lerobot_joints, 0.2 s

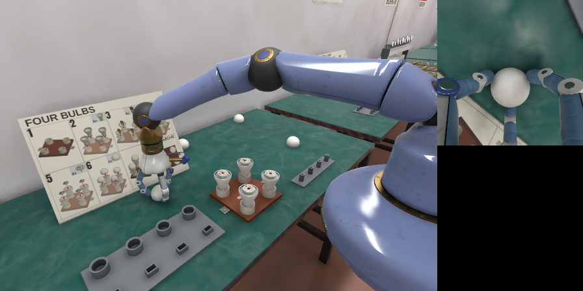R joints -148 -84 -127 53 -60 65 -63, 664 -116 17, 0 0 -100, 25 97 0, 50, tips 0 -33 146, 29 16 146, -29 16 146. Torso joints 591. Base. Camera 348 415 491, 20 -86 -47, -98 -22 -2
{"j1.pos": -148.3, "j2.pos": -83.5, "j3.pos": -127.5, "j4.pos": 53.3, "j5.pos": -60.1, "j6.pos": 65.1, "j7.pos": -62.8, "grip.pos": 35, "thumb_x.pos": 0.0, "thumb_y.pos": -32.8, "thumb_z.pos": 146.0, "index_x.pos": 29.0, "index_y.pos": 16.4, "index_z.pos": 146.5, "middle_x.pos": -28.6, "middle_y.pos": 16.4, "middle_z.pos": 146.3, "t1.pos": 591.1, "forward.pos": 0.0, "left.pos": 0.0, "turn_left.pos": 0.0}

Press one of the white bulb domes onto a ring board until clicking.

{"j1.pos": -148.2, "j2.pos": -83.3, "j3.pos": -127.5, "j4.pos": 53.7, "j5.pos": -60.1, "j6.pos": 65.0, "j7.pos": -62.5, "grip.pos": 24, "thumb_x.pos": 0.0, "thumb_y.pos": -21.0, "thumb_z.pos": 141.6, "index_x.pos": 12.5, "index_y.pos": 7.9, "index_z.pos": 139.8, "middle_x.pos": -12.2, "middle_y.pos": 7.8, "middle_z.pos": 139.7, "t1.pos": 591.2, "forward.pos": 0.0, "left.pos": 0.0, "turn_left.pos": 0.0}
